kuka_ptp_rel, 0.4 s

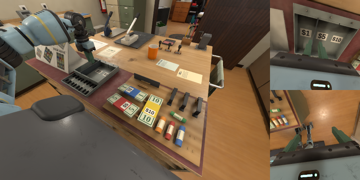R joints 26 127 37 125 138 -90 49, 322 -288 258, 0 0 -100, 0 -100 0, 110. L joints 139 73 -106 79 -85 95 5, 495 565 83, 0 0 -100, -1 -100 0, 22. Torso joints 378. Base. Head 32 49. Camera 191 41 398, 56 35 -75, 52 -85 0

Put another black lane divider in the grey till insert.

R: PTP_REL {A1 -0.24, A2 -0.04, A3 -0.15, A4 0.23, A5 -0.19, A6 0.28, A7 0.06}
L: PTP_REL {A1 0.69, A2 -2.32, A3 0.11, A4 5.54, A5 1.45, A6 0.13, A7 -4.12}
SET_torso({t1 1.9})
